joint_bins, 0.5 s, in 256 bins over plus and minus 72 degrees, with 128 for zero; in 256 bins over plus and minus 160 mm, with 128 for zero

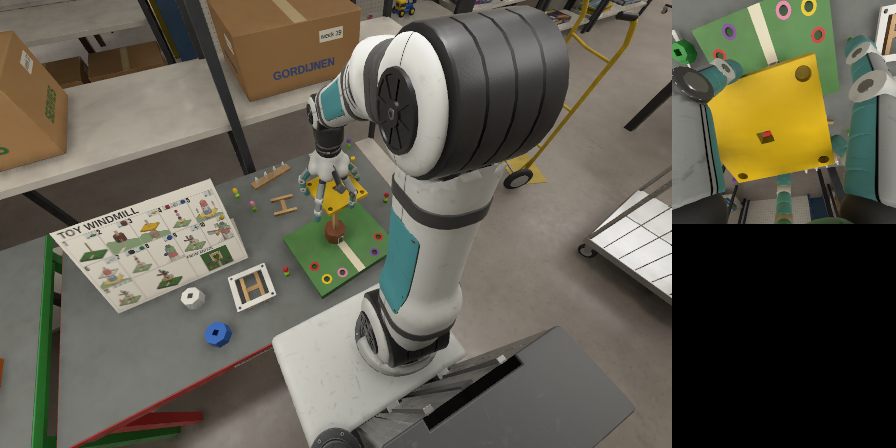R joints 9 5 125 0 51 -35, 459 -63 290, -1 0 -100, 90 43 -1, 125, tips 0 -73 147, 89 -29 145, 36 52 148, -44 61 146, -90 -29 145. Torso joints 734. Base. Camera 4 154 888, 49 -25 -83, -46 -89 0

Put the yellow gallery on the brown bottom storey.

128 131 129 128 124 128 177 128 128 128 128 128 128 128 129 128 127 130 128 128 128 128 128 128 128 128
